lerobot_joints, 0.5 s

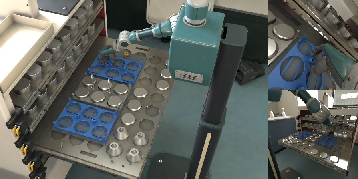R joints 16 44 -34 67 39 -29 17, 538 -362 50, 1 0 -100, 100 -3 1, 38, tips 15 21 124, 23 73 125, 6 73 125, -10 40 66, -22 39 60. Torso joints 814. Base. Camera -23 999 1394, 19 -66 -73, -96 -29 1
{"j1.pos": 15.5, "j2.pos": 43.6, "j3.pos": -34.5, "j4.pos": 67.5, "j5.pos": 38.9, "j6.pos": -29.1, "j7.pos": 16.7, "grip.pos": 39, "thumb_x.pos": 15.1, "thumb_y.pos": 20.6, "thumb_z.pos": 124.3, "index_x.pos": 23.5, "index_y.pos": 73.0, "index_z.pos": 125.3, "middle_x.pos": 6.2, "middle_y.pos": 73.3, "middle_z.pos": 125.1, "ring_x.pos": -9.9, "ring_y.pos": 40.2, "ring_z.pos": 66.3, "little_x.pos": -21.6, "little_y.pos": 39.0, "little_z.pos": 60.1, "t1.pos": 813.8, "forward.pos": 0.0, "left.pos": 0.0, "turn_left.pos": 0.0}

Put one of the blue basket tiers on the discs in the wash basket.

{"j1.pos": 16.2, "j2.pos": 42.5, "j3.pos": -35.2, "j4.pos": 64.9, "j5.pos": 39.5, "j6.pos": -27.6, "j7.pos": 15.3, "grip.pos": 17, "thumb_x.pos": 16.0, "thumb_y.pos": 38.6, "thumb_z.pos": 120.8, "index_x.pos": 23.1, "index_y.pos": 63.4, "index_z.pos": 123.9, "middle_x.pos": 6.2, "middle_y.pos": 64.2, "middle_z.pos": 123.3, "ring_x.pos": -9.9, "ring_y.pos": 40.2, "ring_z.pos": 63.5, "little_x.pos": -21.3, "little_y.pos": 39.1, "little_z.pos": 57.5, "t1.pos": 813.7, "forward.pos": 0.0, "left.pos": 0.0, "turn_left.pos": 0.0}
